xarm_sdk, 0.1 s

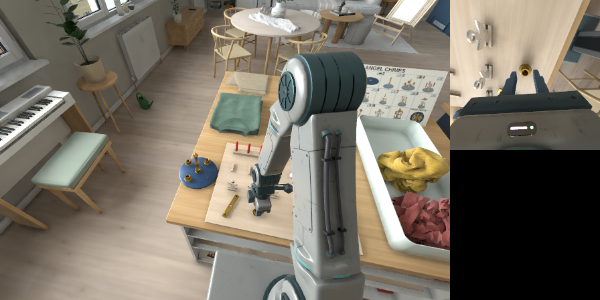R 369 101 57, 0 0 -100, -97 -26 0, 35. Base. Head 10 48. Camera 1 164 783, 66 12 -74, 17 -99 0
arm.set_servo_cartesian([369.2, 101.3, 57.1, 179.7, -0.1, -75.2])
arm.set_gripper_position(267)
base.move(0.0, 0.0, 0.0)
head.move(9.9, 48.0)

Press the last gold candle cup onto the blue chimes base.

arm.set_servo_cartesian([369.1, 100.8, 40.8, 179.7, -0.1, -75.2])
